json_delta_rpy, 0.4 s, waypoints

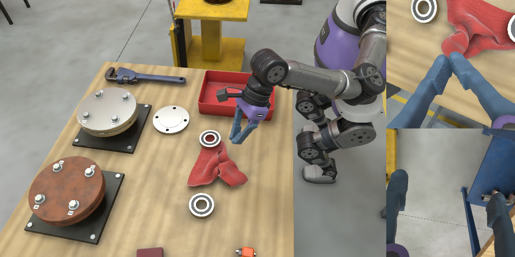R 445 6 201, 0 0 -100, 0 100 0, 100. L 479 769 165, 28 33 -90, 50 -85 -16, 0. Camera 455 1271 809, 17 -62 -77, -98 -20 -6

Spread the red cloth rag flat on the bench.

{"left": {"position": {"x": -6.8, "y": 6.2, "z": -25.3}, "rotation": {"roll": -2.6, "pitch": -1.4, "yaw": -13.4}, "grip": 0.13}}
